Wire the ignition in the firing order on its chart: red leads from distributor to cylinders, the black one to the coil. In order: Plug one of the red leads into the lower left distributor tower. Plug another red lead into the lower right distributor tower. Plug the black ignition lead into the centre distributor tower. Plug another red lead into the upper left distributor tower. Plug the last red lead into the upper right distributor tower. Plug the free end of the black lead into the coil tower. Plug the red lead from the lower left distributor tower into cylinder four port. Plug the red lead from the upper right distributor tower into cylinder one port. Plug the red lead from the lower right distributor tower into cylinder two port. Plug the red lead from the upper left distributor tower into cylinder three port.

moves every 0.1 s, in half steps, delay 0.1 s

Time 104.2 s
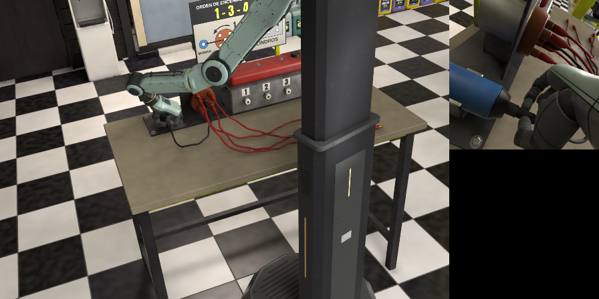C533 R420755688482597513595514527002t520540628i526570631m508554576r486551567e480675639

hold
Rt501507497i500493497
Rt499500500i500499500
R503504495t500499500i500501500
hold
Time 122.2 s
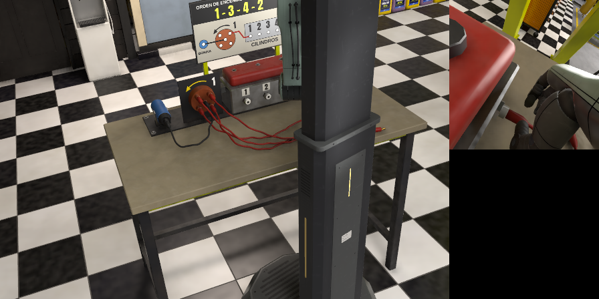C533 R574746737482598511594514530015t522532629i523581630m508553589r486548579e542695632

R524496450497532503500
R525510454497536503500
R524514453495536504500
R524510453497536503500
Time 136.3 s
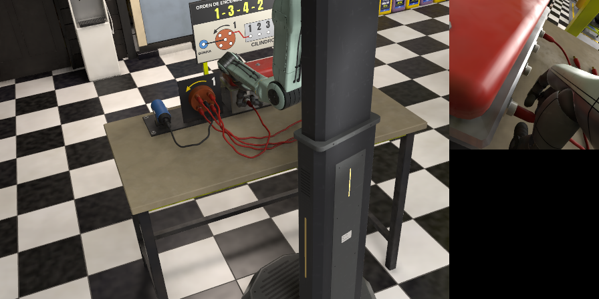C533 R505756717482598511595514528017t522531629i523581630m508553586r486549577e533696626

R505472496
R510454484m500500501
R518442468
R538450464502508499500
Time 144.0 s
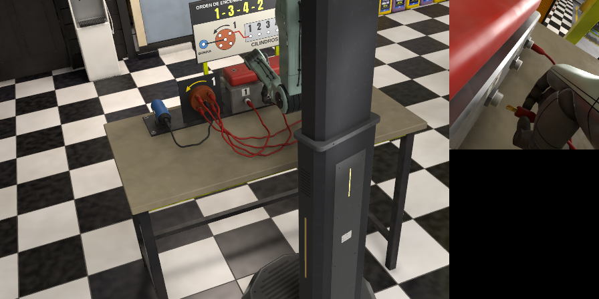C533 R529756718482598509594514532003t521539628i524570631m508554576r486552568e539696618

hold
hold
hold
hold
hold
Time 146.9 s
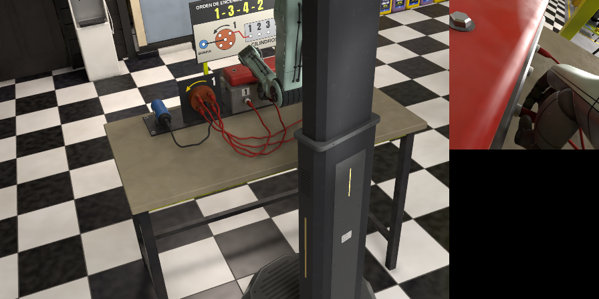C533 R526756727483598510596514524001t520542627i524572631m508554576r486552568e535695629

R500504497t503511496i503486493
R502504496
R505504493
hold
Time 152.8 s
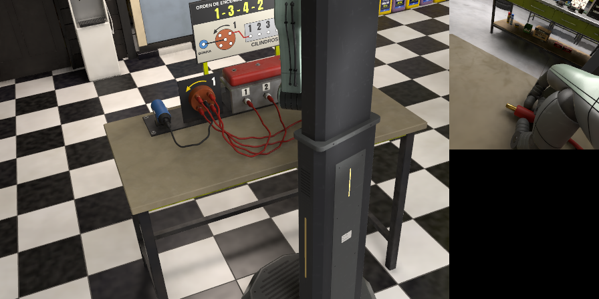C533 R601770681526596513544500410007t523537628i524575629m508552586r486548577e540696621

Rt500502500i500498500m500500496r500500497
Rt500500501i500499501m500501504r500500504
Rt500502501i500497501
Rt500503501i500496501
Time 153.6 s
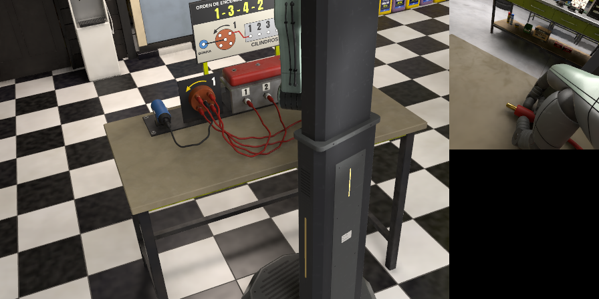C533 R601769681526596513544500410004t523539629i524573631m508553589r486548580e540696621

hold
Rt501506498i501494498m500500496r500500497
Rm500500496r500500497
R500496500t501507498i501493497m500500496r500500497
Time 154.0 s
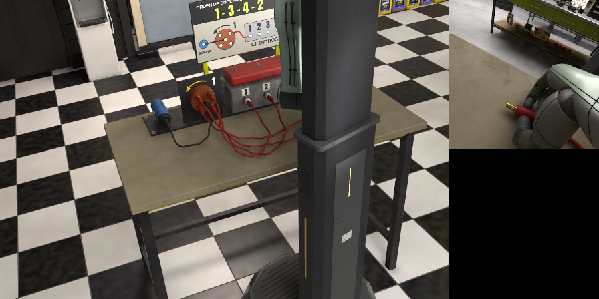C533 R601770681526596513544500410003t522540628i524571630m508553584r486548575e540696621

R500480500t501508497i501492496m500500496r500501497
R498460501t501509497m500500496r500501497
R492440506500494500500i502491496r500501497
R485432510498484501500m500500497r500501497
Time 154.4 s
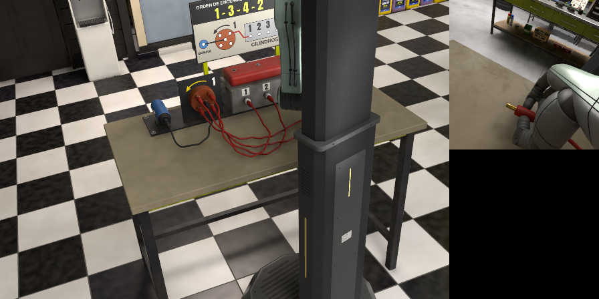C533 R601761682526596513546500411002t522540628i524571630m508553579r486549570e540696620

R475454517498476504500
R466480525498468504500m500501498r500501498
R464494529498464504500
R465496530498464504500
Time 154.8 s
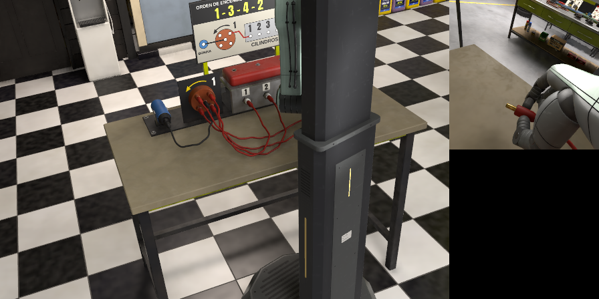C533 R594755687520597517565500424003t522540628i525571631m508554576r486551568e538696615

R464496532499464506500
R463496530499464506500
R461494529499464506500
R461492529499464506500
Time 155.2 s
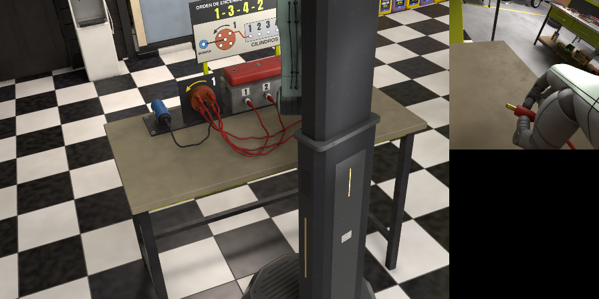C533 R585753694511597520583502444003t522540628i525571631m508554576r486551568e538696611

R463492530498464507500
R463494530498464507500
R463494530499464506500
R463494527499464506500
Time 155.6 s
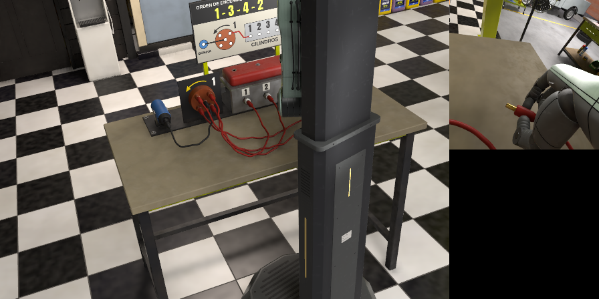C533 R576752701501598520595505469003t522540628i525571631m508554576r486551568e538696609

R464494529499464506500
R465496530499464506500
R465494530499464506500
R463492530499464506500
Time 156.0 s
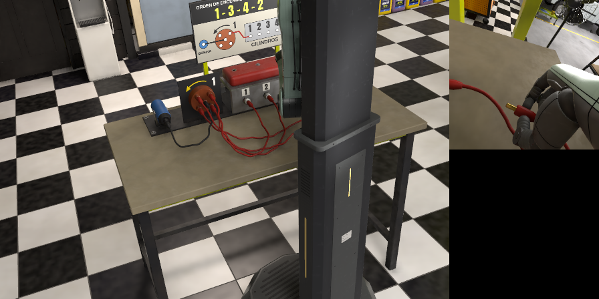C533 R568751707492598517600508497003t522540629i525571631m508554576r486551568e539696608

R461492529499464506500
R461492529499464506500
R461494531499464506500
R461500537498466504500
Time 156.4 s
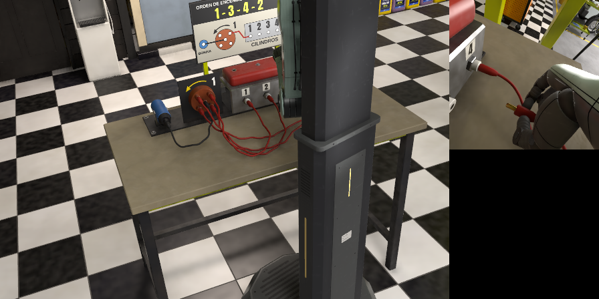C533 R559749714484598513596512524003t522540629i525571631m508554576r486551568e539696609

R467514545498478504500
R476528550500490503500
R484530544501496502500
R490524532
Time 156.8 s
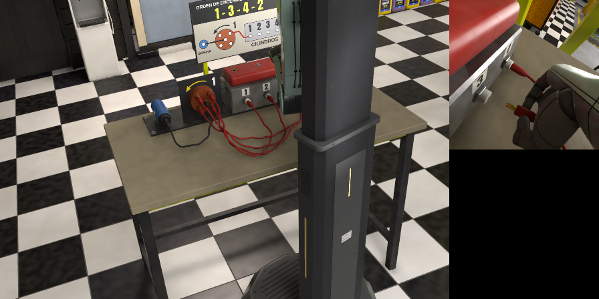C533 R553754724482598510593514535003t522540629i525571631m508554576r486551568e539696617

R494512515
hold
hold
R500500500
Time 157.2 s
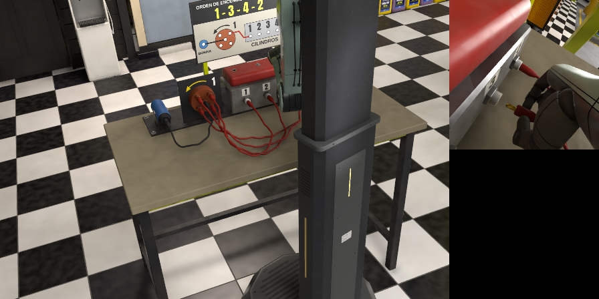C533 R552756726481598510593514535003t522540629i525571631m508554576r486551568e539696619

hold
hold
hold
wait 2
R498498510t503509496r500501500
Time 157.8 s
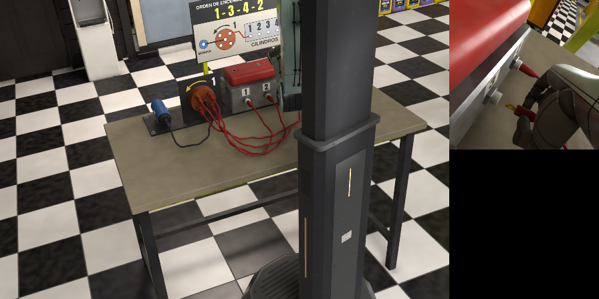C533 R552756726481598510593514535003t522540629i525571631m508554576r486551568e539696619

R494496518
R492496519
R494500515
R494500512
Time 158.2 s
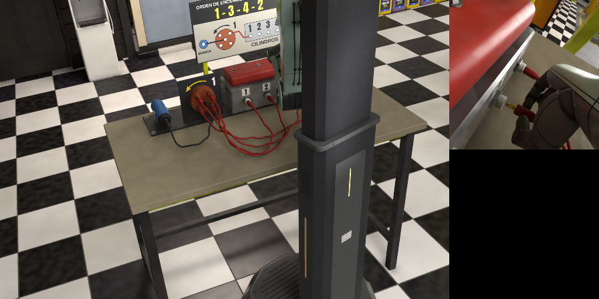C533 R551755729481598510593514535003t524540628i525571631m508554576r486552568e539696622

R496500511
R498500507
R498498507
hold
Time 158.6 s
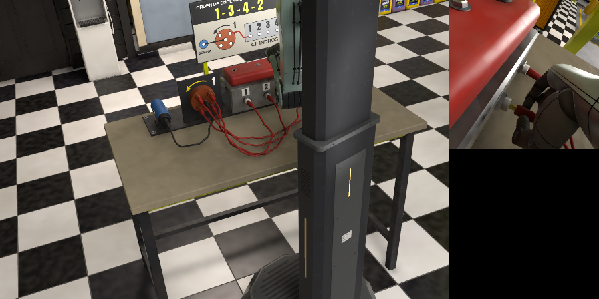C533 R550756730481598510593514535003t523540628i525571631m508554576r486552568e538696624

hold
R493500511500502500500t502510496i501490495
R488502517500504500500t503512495i502488494
R488500520500504500500t502513494
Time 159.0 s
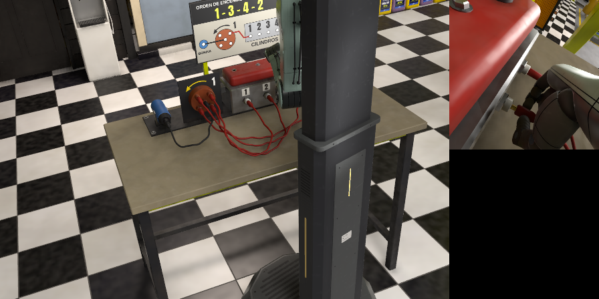C533 R549756732481598511593514533003t523541628i524571630m508554576r486552568e538696626

R488498520500504500500
R486496521
R485496525
R484496528
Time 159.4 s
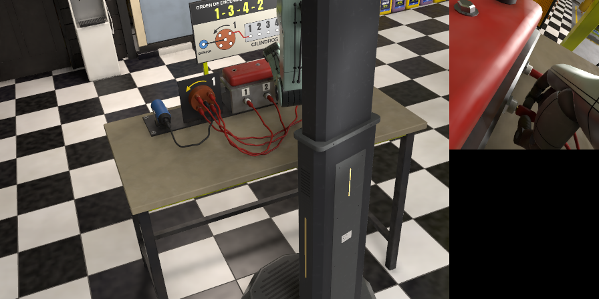C533 R548756733482598511594514530002t521542628i524572631m508554576r486552568e538696628

R486496527
R486496524
hold
R491498515
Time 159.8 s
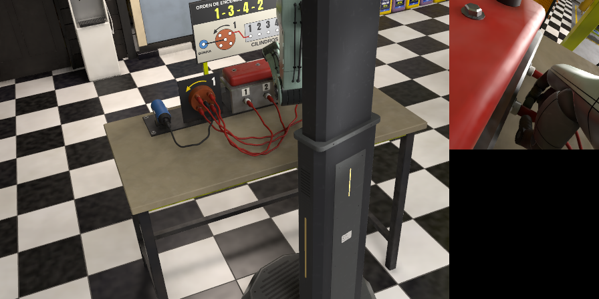C533 R548756734482598511594514530001t520543627i524573631m508554576r486552568e538695629

R496498508
R500500503
R503500500
R504500499
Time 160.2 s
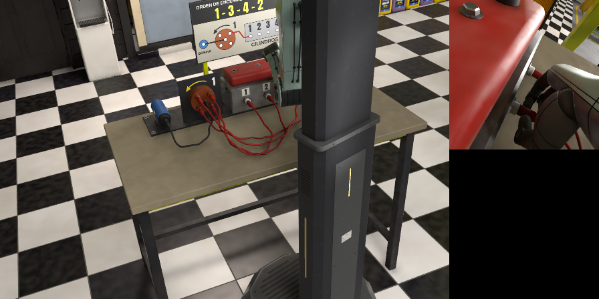C533 R548756734481598511594514531001t521542627i525572631m508554576r486552568e538696628

R505500496
hold
hold
R503500497t501509496i501490495
Rt500503499i500496499
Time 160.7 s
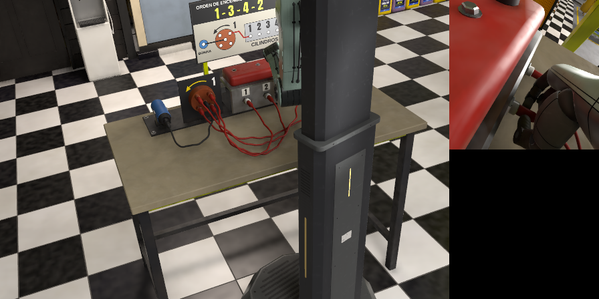C533 R548756734482598511594514532002t522542628i525572631m508554576r486552568e538696628

Rt501500500i500501500
Rt501500500
Rt500500499
R500502497t500500499i500501500
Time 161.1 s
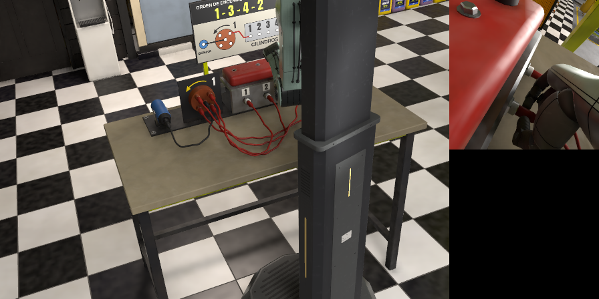C533 R549756733482598511594514532005t522539628i525573631m508554576r486552568e538696627

Rt500498500i500503500
R500500500t500493502i499508499m500499504r500499503
Rt500491501m500498508r500499506
Rt500494501m500498509r500499506
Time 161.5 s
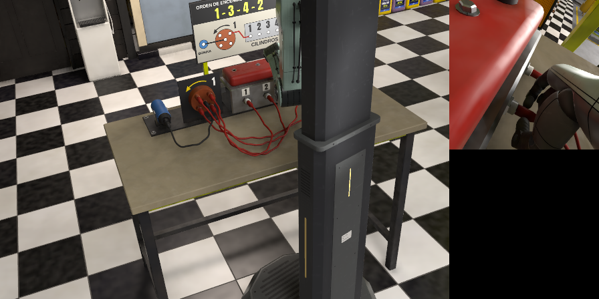C533 R549756733482598511594514531014t522533629i524580630m508552580r486551571e538696627

Rt500499500i499501500m500500507r500499507
Rt500501500m500501505r500499506
R500496500m500501504r500498505
R505480496
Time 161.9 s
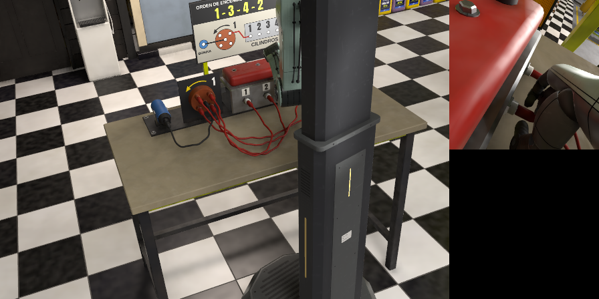C533 R549756733482598511594514531015t522532629i523581630m508552588r486549579e538696627

R511460491
R519442472
R522432451
R522426436
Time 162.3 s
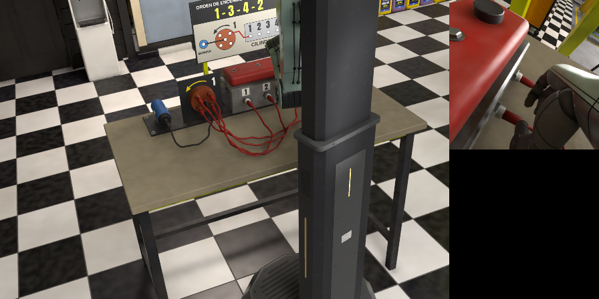C533 R552744727482598512594514531015t522532629i523581630m508553589r486548580e539696622

R520426430
R519430431
R519436438
R515452455
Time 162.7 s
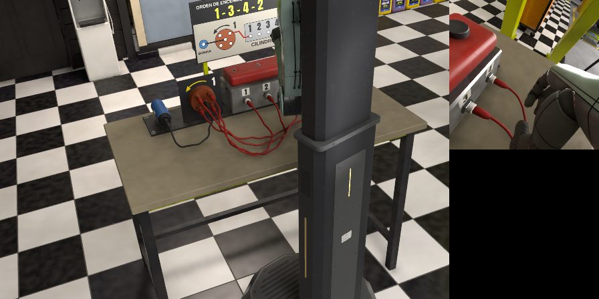C533 R557728712482598512594514531015t522532629i523581630m508553589r486548580e539696610

R512468470
R506484485
hold
hold
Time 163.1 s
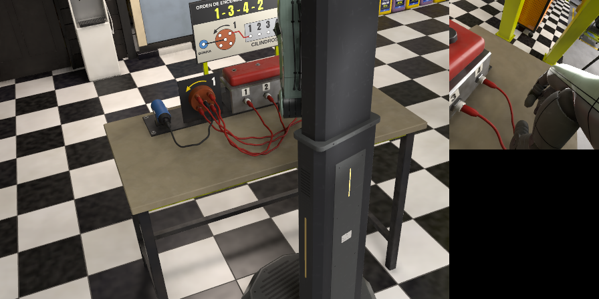C533 R559724708482598512594514531015t522532629i523581630m508553589r486548580e538696608

hold
hold
hold
hold
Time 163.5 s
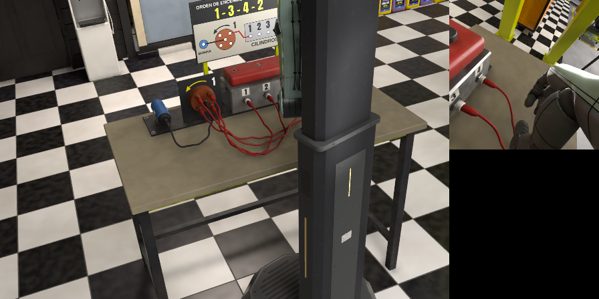C533 R559724708482598511594514531015t522532629i523581630m508553589r486548580e538696608

hold
hold
hold
hold
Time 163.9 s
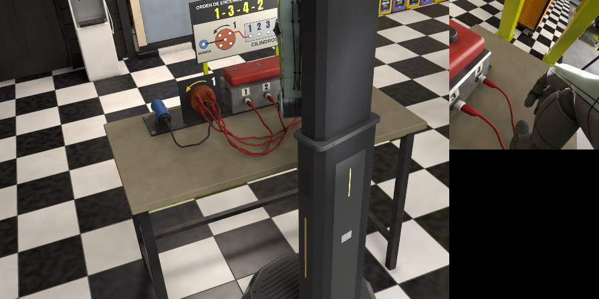C533 R559724708482598511594514531015t522532629i523581630m508553589r486548580e539696608

done
